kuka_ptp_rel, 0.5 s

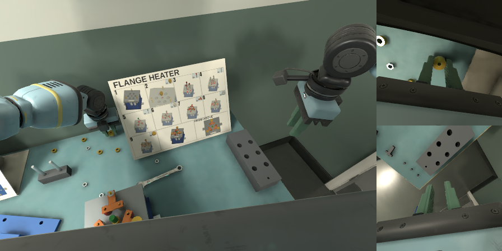R joints 118 68 -103 123 95 -88 -20, 379 -321 252, 0 -1 -100, 96 -29 0, 23. L joints 96 23 -120 54 100 -55 44, 608 258 24, 10 2 -99, 22 -97 0, 23. Torso joints 493. Base. Head -7 50. Camera 122 -9 612, 63 -8 -77, -12 -99 0

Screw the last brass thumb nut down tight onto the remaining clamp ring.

R: PTP_REL {A1 -0.17, A2 -0.08, A3 -0.12, A4 -0.15, A5 -0.06, A6 0.12, A7 -0.07}
L: PTP_REL {A1 14.67, A2 9.56, A3 -4.55, A4 27.34, A5 -3.72, A6 -2.71, A7 15.26}
L: GRIP(0.3)
